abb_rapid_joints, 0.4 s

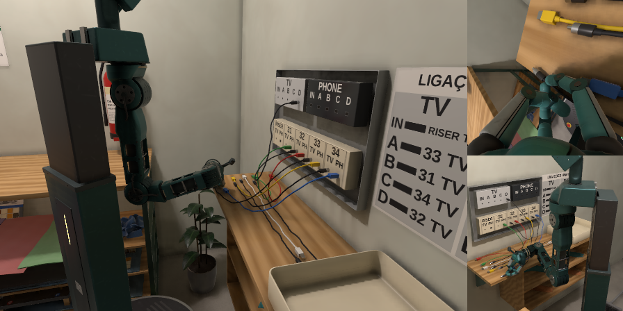R joints 53 -7 117 86 -95 109, 394 -66 15, 54 45 -72, -54 -47 -70, 14, tips 0 29 106, 8 5 150, -6 3 148. Torso joints 633. Base. Camera -421 -826 493, 75 60 -30, 63 -78 1
MoveAbsJ [52.9,-6.7,116.7,85.6,-94.9,109.2], vmax, fine, tool0;
g_MoveTo 13.9;
Set_thumb [0.0,29.4,105.9];
Set_index [8.5,4.9,150.4];
Set_middle [-5.7,3.3,147.9];
Set_torso [633.0];
Set_base [0.0,0.0,0.0];

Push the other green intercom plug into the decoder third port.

MoveAbsJ [52.4,-6.2,117.0,85.4,-94.8,110.4], vmax, fine, tool0;
g_MoveTo 13.2;
Set_thumb [0.0,29.4,105.0];
Set_index [-4.4,-2.0,143.2];
Set_middle [9.7,-5.4,136.6];
Set_base [0.1,0.0,0.0];
